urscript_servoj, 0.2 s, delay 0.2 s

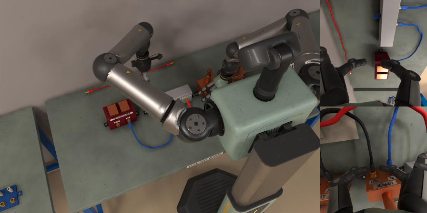R joints 89 31 -115 117 -59 -13 83, 416 -93 61, 3 13 -99, 2 99 13, 22, tips 0 -20 129, 23 101 131, 0 19 131, -23 103 129. L joints 114 40 -120 99 -75 15 142, 549 265 222, 0 3 -100, -100 6 0, 30, tips 0 25 129, 23 -103 129, 0 -23 131, -23 -103 129. Torso joints 844. Base. Camera -351 479 1372, 52 -16 -84, -36 -93 -4
servoj([1.5523, 0.5494, -2.0034, 2.0412, -1.0379, -0.2271, 1.4475]) # right
rq_move(211) # right
set_thumb([0.000, -0.020, 0.129]) # right
set_index([0.023, 0.101, 0.131]) # right
set_middle([0.000, 0.019, 0.131]) # right
set_ring([-0.023, 0.103, 0.129]) # right
servoj([1.9940, 0.6968, -2.1011, 1.7261, -1.3023, 0.2567, 2.4860]) # left
rq_move(195) # left
set_thumb([0.000, 0.025, 0.129]) # left
set_index([0.023, -0.103, 0.129]) # left
set_middle([0.000, -0.023, 0.131]) # left
set_ring([-0.023, -0.103, 0.129]) # left
set_torso([0.844])
set_base([0.000, 0.000, 0.0000])

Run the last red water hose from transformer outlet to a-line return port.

servoj([1.7284, 0.5024, -1.9226, 2.1201, -1.2226, -0.0461, 1.6792]) # right
rq_move(213) # right
set_thumb([0.000, -0.019, 0.128]) # right
set_index([0.023, 0.103, 0.129]) # right
set_middle([0.000, 0.018, 0.131]) # right
set_ring([-0.023, 0.102, 0.130]) # right
servoj([1.9930, 0.6968, -2.1013, 1.7268, -1.3013, 0.2554, 2.4868]) # left
rq_move(194) # left
set_middle([0.000, -0.023, 0.130]) # left
set_ring([-0.023, -0.102, 0.129]) # left
set_base([0.000, 0.000, -0.0004])
